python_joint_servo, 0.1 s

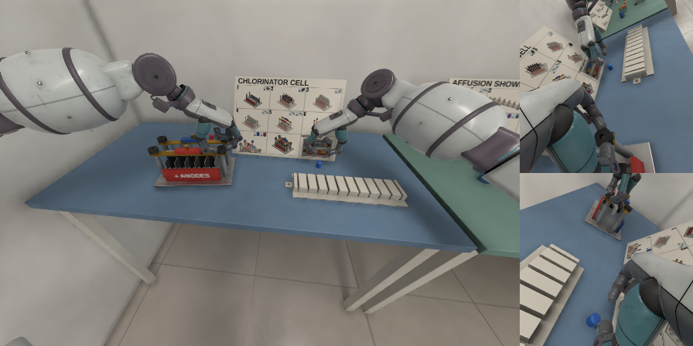R joints 117 24 -73 72 109 -79 -57, 834 15 56, 1 0 -100, -20 98 0, 19, tips 25 31 133, 25 86 135, 9 54 93. L joints 130 79 -85 119 99 -60 -7, 646 316 112, 0 0 -100, -68 73 0, 11, tips 26 -35 133, 26 -78 135, 9 -56 79. Torso joints 281. Camera 256 31 419, 71 28 -65, 37 -93 0
right.servo_j([2.049, 0.426, -1.277, 1.255, 1.895, -1.378, -0.992])
right.gripper.move(0.019)
right.move_thumb(0.025, 0.031, 0.133)
right.move_index(0.025, 0.086, 0.135)
right.move_middle(0.009, 0.054, 0.093)
left.servo_j([2.267, 1.374, -1.491, 2.081, 1.723, -1.049, -0.123])
left.gripper.move(0.011)
left.move_thumb(0.026, -0.035, 0.133)
left.move_index(0.026, -0.078, 0.135)
left.move_middle(0.009, -0.056, 0.079)
torso.move(0.281)

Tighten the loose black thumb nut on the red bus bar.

right.servo_j([2.048, 0.425, -1.278, 1.253, 1.895, -1.378, -0.993])
right.move_middle(0.009, 0.055, 0.092)
left.servo_j([2.264, 1.369, -1.492, 2.068, 1.749, -1.052, -0.166])
left.gripper.move(0.000)
left.move_thumb(0.022, -0.050, 0.126)
left.move_index(0.029, -0.062, 0.127)
